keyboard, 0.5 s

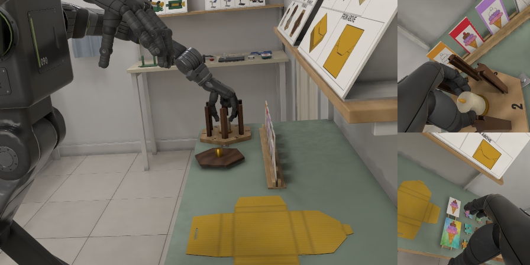R -112 96 700, 0 100 0, 94 0 -33, 96, tips 15 -12 123, 21 106 124, 4 106 125, -13 107 122, -28 104 102. L 51 411 1397, 0 100 3, -99 0 12, 31, tips 15 -22 124, 24 -68 125, 6 -68 126, -10 -43 56, -22 -42 51. Camera 1259, -3 31 95, 100 9 0

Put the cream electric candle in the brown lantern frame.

L> f7 x14
